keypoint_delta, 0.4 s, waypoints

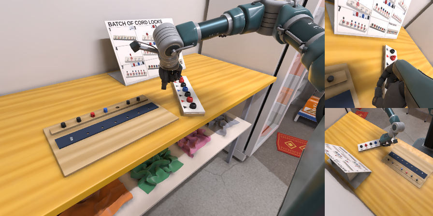R 23 297 612, 0 100 0, 18 0 98, 0, tips 17 36 106, 19 52 108, 7 44 70, -10 40 63, -22 39 57. Base. Camera 367, 2 53 84, 100 -4 0

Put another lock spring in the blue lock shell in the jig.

R559500550496500502508500498t500501500i500499500m500500500r500500500l501500501 B501500500
